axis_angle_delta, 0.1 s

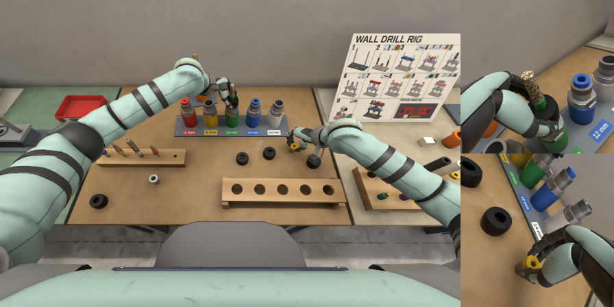R 445 -227 837, 0 0 -100, 87 50 0, 17, tips 13 24 104, 20 54 105, 5 55 105. L 575 -5 927, -11 -45 -89, -98 22 1, 38, tips 15 -13 105, 20 -63 105, 5 -63 105. Base. Head 0 56. Camera 105 0 1395, 49 0 -87, 0 -100 0

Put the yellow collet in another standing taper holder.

right position: 0.0 0.0 0.0; gripper: 0.2; thumb: 0.1 1.5 -0.5; index: -0.1 -0.7 -0.2; middle: 0.0 -0.9 -0.3
left position: 0.3 0.1 0.0; rotation: -0.02 0.00 -1.00 20.5; gripper: 2.3; thumb: -0.1 -1.4 -0.2; index: -0.1 0.8 -0.2; middle: 0.0 0.7 -0.1
base: 0.0 0.0 0.0
